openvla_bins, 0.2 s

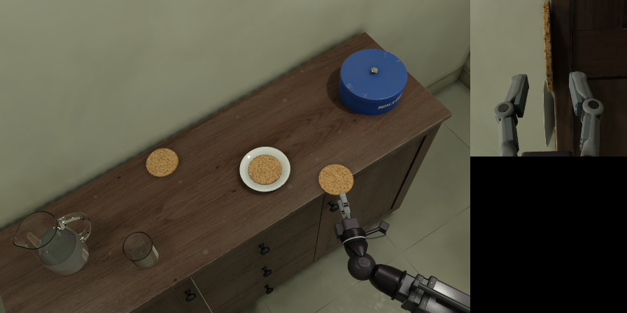R 303 124 1380, -16 -85 51, 9 50 86, 35. Camera 1286, -9 -49 -86

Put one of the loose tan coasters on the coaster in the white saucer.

127 121 132 128 128 128 102
